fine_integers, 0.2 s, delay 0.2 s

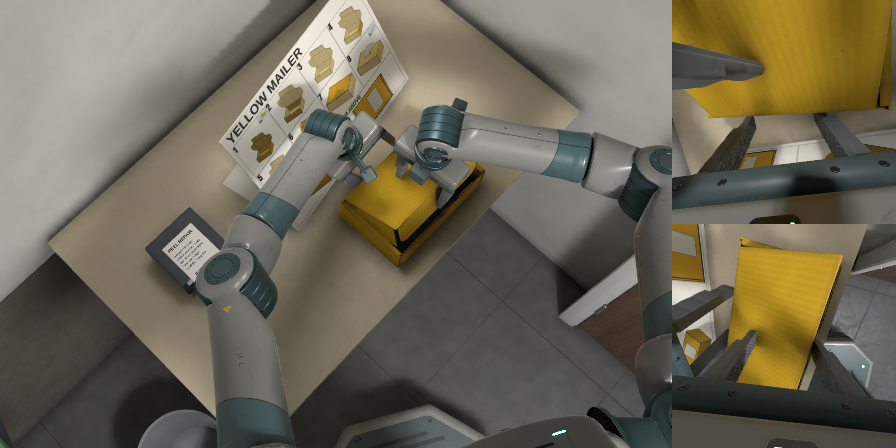R 621 -133 951, 3 2 -100, -81 -59 -4, 85. L 720 -75 878, 7 -39 -92, -47 80 -38, 90. Base. Camera 137 149 2368, 30 -7 -95, -26 -97 -1
62086,-13281,95062,-27742,14083,-360,8478,71999,-7463,87787,7611,-29524,6301,8979,0,0,0

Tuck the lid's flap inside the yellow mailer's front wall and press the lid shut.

61659,-13426,93343,-26972,13679,-1158,8414,71941,-7514,87781,7585,-29502,6304,8978,-11,9,-3
